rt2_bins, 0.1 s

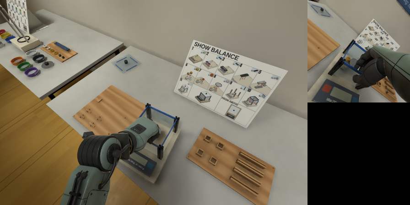R 444 280 132, 10 -2 -99, 94 33 9, 17, tips 20 38 149, 31 74 150, 8 74 150, -13 48 79. Base. Camera 347 68 661, 34 50 -79, 80 -60 -3

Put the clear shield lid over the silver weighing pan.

0 128 128 130 128 128 128 216 128 128 128 128 128 128 128 128 128 128 128 128 128 128 128
